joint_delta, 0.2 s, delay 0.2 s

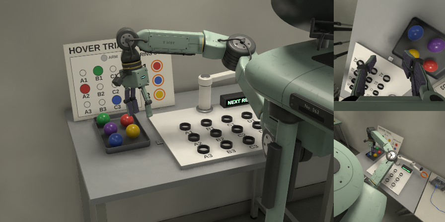R joints 17 116 -86 83 -56 104 -39, 660 242 144, -18 -6 -98, 93 32 -20, 67. Torso joints 552. Base. Camera -524 773 789, 79 -42 -45, -48 -88 -2

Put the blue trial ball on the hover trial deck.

R423473442382504479616500 B500500500
